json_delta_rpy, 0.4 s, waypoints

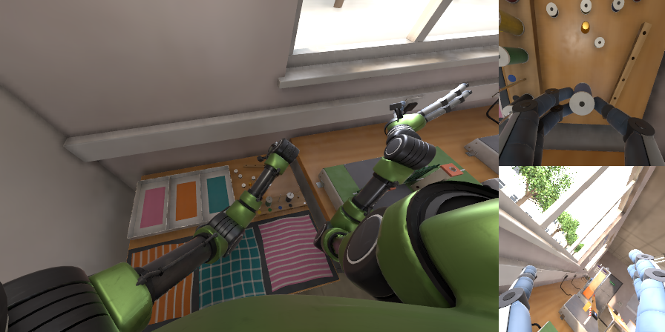R 463 -636 487, 49 -79 36, -69 -10 72, 126, tips 0 -75 146, 12 74 147, -12 74 147. L 529 -208 108, 0 0 -100, 100 0 0, 22, tips 0 22 145, 12 -20 146, -12 -15 146. Base. Head -10 55. Camera 104 -15 791, 56 -10 -82, -17 -98 0

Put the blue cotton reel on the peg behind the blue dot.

{"right": {"position": {"x": 0.0, "y": 0.1, "z": 0.0}, "thumb": {"thumb_x": 0.0, "thumb_y": 0.1, "thumb_z": 0.0}, "index": {"index_x": 0.0, "index_y": -0.1, "index_z": 0.0}, "middle": {"middle_x": 0.0, "middle_y": -0.1, "middle_z": 0.0}}, "left": {"position": {"x": -37.1, "y": -1.1, "z": 54.5}, "grip": 0.05, "thumb": {"thumb_x": 0.0, "thumb_y": -7.8, "thumb_z": -2.2}, "index": {"index_x": 0.0, "index_y": 5.7, "index_z": -1.2}, "middle": {"middle_x": 0.0, "middle_y": 7.5, "middle_z": -2.0}}, "base": {"forward": 0.0, "left": -0.1, "turn_left": 0.0}}
